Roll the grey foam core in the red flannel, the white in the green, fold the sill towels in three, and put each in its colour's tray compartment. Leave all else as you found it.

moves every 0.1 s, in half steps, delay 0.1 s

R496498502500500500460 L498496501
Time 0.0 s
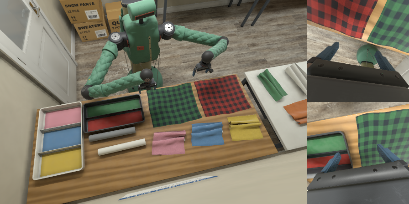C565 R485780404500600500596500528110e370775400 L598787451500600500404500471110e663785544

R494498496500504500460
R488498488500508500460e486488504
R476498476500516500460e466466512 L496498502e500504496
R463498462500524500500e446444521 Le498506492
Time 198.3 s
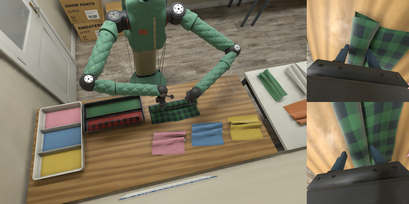C565 R514813386503599485520485403070e392718389 L571814397496598520521521405053e657747482

R498502496468500493500 L498496496529500506500e472506458
R497500495465500492500 L498496496529500506500e471512461
R498502496464500493500 L498496496529500506500
R500500496466500494500 L498496496529500506500
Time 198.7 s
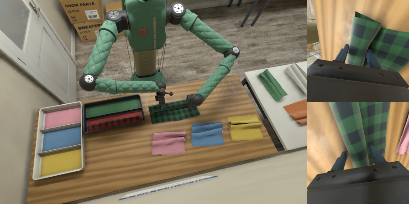C565 R514813384508593463519462409070e393717389 L572814396491591541520542411053e653746475

R500502496471500494500 L499498498531500505500
R500498496475500494500 L499498498529500506500e471498456
R496498497480500496500 L499498498522500505500e477486460
R497498499488500497500 L498496501514500502500e481486469
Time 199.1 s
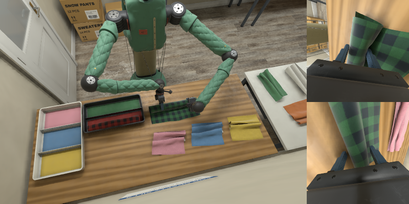C565 R515814383512583446517444419070e394720388 L572814395487580559517560422052e648747468

R498496501493500499500 L499498503
hold
R499498503
hold
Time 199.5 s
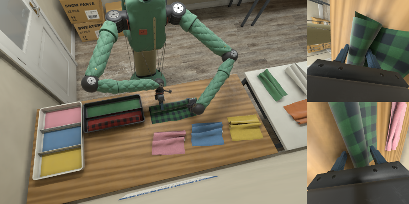C565 R515814383512580442517441421070e394721388 L572814395487577562517564425052e647745466

hold
R499498503500500500496
hold
hold
R496496502500500500496
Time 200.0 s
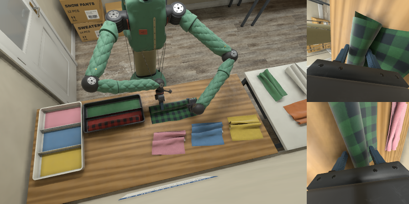C565 R515814383512581442517441421066e395721388 L572814395487577562517563425052e647745466

hold
R498498501500500500496
hold
R499498503500500500496
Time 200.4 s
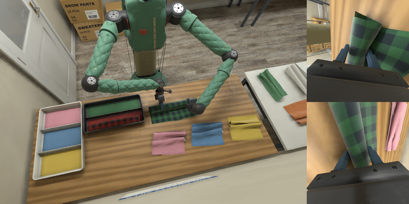C565 R515814383512581442517441421058e394721388 L572814395487577562517563425052e647745466

hold
R498496501500500500496
L496496502500500500500
hold
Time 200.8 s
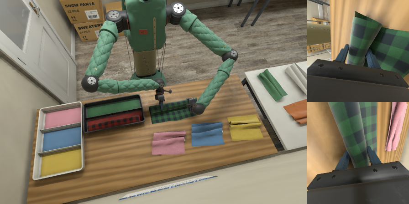C565 R515814383512581442517441421053e395721388 L572814395487577562517563425052e647745466

hold
R499498503499500498496
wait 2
L498498501500500500518
hold
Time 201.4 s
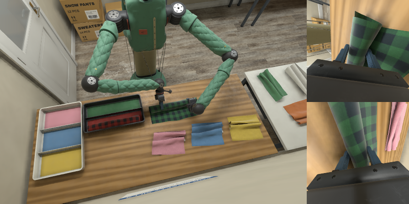C565 R515814383512581442517441421052e394721388 L572814395487577562517563424052e647745466

hold
L499504503
R498498501
R498498501504500500500 L499504503497500499500
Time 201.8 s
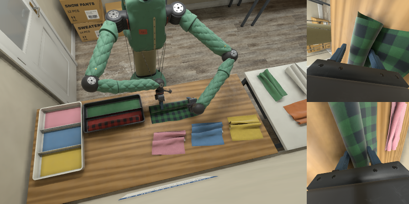C565 R515814383512580442516441421052e395722388 L572813395487578562517563424068e647744465

R497498499510500502500 L499502503495500498500
R498500496518500505500 L500502500488500497500
R498500496525500506500e499486498 L501500497480500496500
R498500496529498506500e497484499 L500496496473500495500
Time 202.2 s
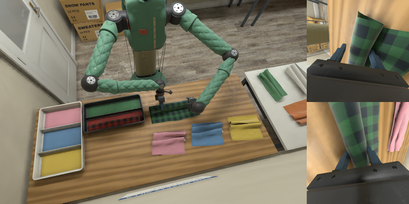C565 R515814382510587451517450415053e394720388 L572813394488582555518557419070e649744468

R497500499532498507500e502488499 L499494494468500493500
R497498499531500505500 L499490494465500492500
R497500499531500505500 L500494496464500493500
R497500499531500505500 L499494494464500493500
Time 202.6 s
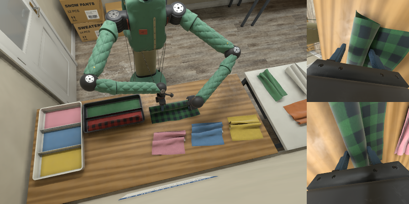C565 R515814382506596471520470407053e393717388 L572813393493594534520535408070e653741473

R497500499529500506500 L500496496468500493500
R498500496532500507500 L499496498472500493500
R498498496532500507500 L499496498473500495500
R499498498532500507500 L499498498471500494500e510496517
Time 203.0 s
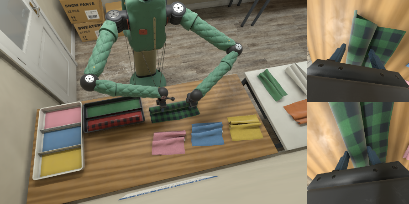C565 R515814381502599490520489403053e394717388 L573812392497599516521516404070e656740477

R499500498529500506500 L498498496466500494500e512496521
R499498498529500506500 L499496498468500493500
R499498498531500505500 L497496499471500494500
R499500498531500505500 L499496498471500494500
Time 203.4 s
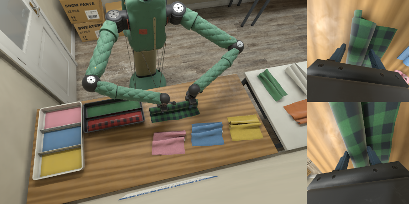C565 R515814380498599511520511403052e396719388 L573812391502600494521494402070e660739483

R498500496531500505500 L498498496471500494500
R499498498531500505505 L498500496471500494500
R497500499529500506500 L500500496468500493500
R497500499529498506500 L502500495465500492500e507512519
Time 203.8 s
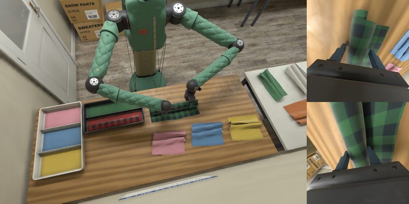C565 R516814379494594533519533408052e399724388 L573813390506596474521473406070e662740488

R499498498532498507500e542528496 L497500495464500493500e506514517
R498498496532500507500 L497500495466500494500e502516514
R498496496529500506500 L499498494471500494500
R499496498524500504500 L498498496478500495500
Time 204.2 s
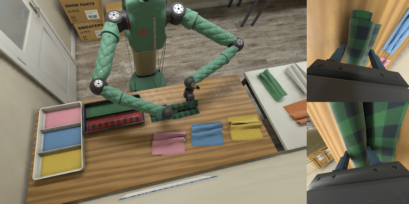C565 R516813378490585552517553417052e405728387 L573813389510587451519450415070e664742493

R497498499517500503500 L497500499485500496500e495526509
R498498501510500502500 L497496499490500498500e495524504
R498498501
hold
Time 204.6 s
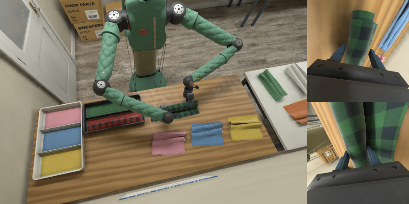C565 R516814378488578561516562424052e409732387 L573813388512581443518442421070e664746496

R498496501500500500500 L498498501
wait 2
L499498503500500500496
hold
L498498501500500500496
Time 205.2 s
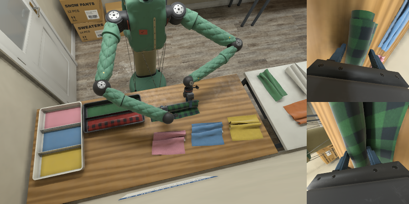C565 R516813378488578561516563424052e409732387 L573813388512581443518442421070e664746497

L498496501500500500496
hold
L498496501499500498496
hold
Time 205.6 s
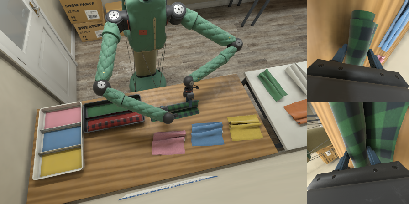C565 R516813378488578561516563424052e409732387 L573813388512581443518442421062e664746497

L496498502500500500496
hold
L499496503500500500496
L498496501
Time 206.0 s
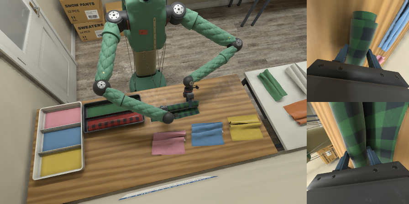C565 R516813378488578562516563424052e409732387 L573813388512581443518442421054e664746497

L498496501500500500496
hold
hold
R498498501500500500520
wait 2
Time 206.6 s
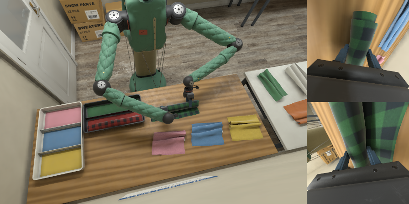C565 R516813378488578562516563424061e409732387 L573813388512581443518442420053e664746497

R496502502
L498498501502500499500
R496502502495500498500 L498498501505500502500
R496502500490500498500 L498498501512500503500
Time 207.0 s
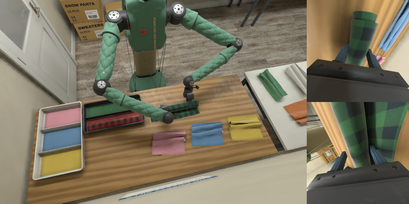C565 R516813378488578561516562423070e409732387 L573814388512582444518443420053e664746496

R497500499483500497500 L499498498521500503500
R498498496476500496500 L498498496527500505500
R499494494471500494500 L498498496531500505500
R500492496466500494500 L497496499531500505500e487486462
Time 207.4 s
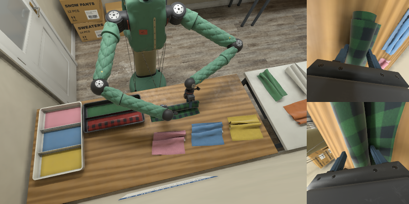C565 R516813377490586550517551416072e406729387 L573814387509590457520456412053e663745493

R500492496464500493500 L498496501529500506505
R500492496463500491500 L498498501529500506500
R498496496468500493500 L499498498529500506500
R498496496471500494500 L498496496531500505500
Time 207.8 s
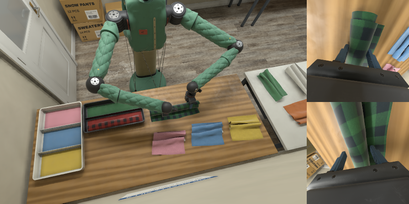C565 R516813376495596527520527406072e401723387 L574814387505597477521476405053e661742487

R499496498473500495500 L498498496532500507500
R499496498472500493500 L498496496532500507500
R498496496468500493500 L499494498529502506500e476498458
R498498496466500494500 L497494499529502504500
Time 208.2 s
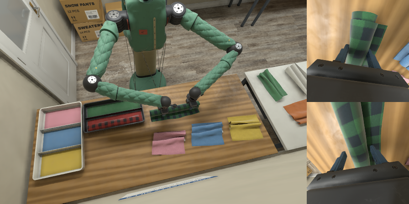C565 R516813375499600507520508402072e398719387 L574814386500600499522499402052e658742481

R499496498468500493500 L499496498529500506500
R500498500471500494500 L498498496532500507505
R499498498473500495500e502492499 L500498496532500507500
R500498496471500494500 L498496496531500505500
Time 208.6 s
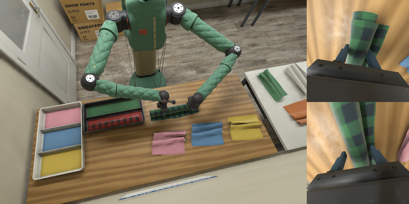C565 R517813374503599485520485403072e396715388 L574814385496598521521521405052e654742474

R499500494468500493500 L501496497529500504500
R498502496465500492500 L499498498529500504500
R499500494464500493500 L501496497529500506500
R499500494466500494500 L498496496532500507500
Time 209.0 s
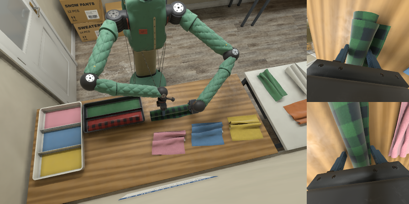C565 R517813372508593463519462409072e395714388 L574814384492591541520542411052e649743468

R500500496471500494500 L499496498531500505505e463512453
R500498496473500495500e510512498 L499496498529500504500e465498453
R499500498480500496500 L499494498520500504500e471490461
R499494498488500497500 L500494500514500502505e474488468
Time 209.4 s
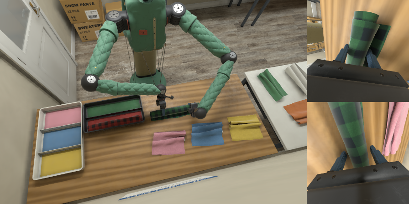C565 R517814370512582444517443420072e396716388 L574814383487579560517561423053e643742459

R497500504495500498500 L499498503
hold
hold
hold
hold
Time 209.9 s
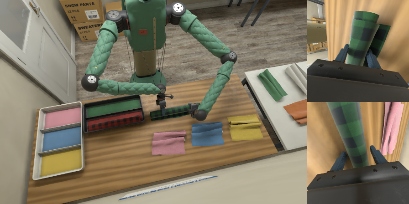C565 R517814371512581442516441421071e396717388 L575814383487577562517563425053e642741458

hold
R498498501500500500496
hold
R498496501500500500496
R499496503500500500496
R498496501500500500496
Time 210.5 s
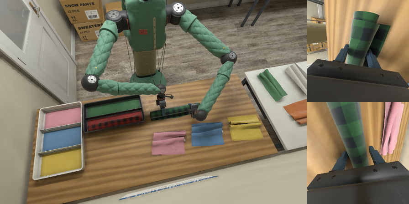C565 R517814371512581443516441421063e396717388 L575814383487577562517563425053e642741458

R496498502500500500496
R496498502500500500496
R499498503500500500496
R499496503498500501496
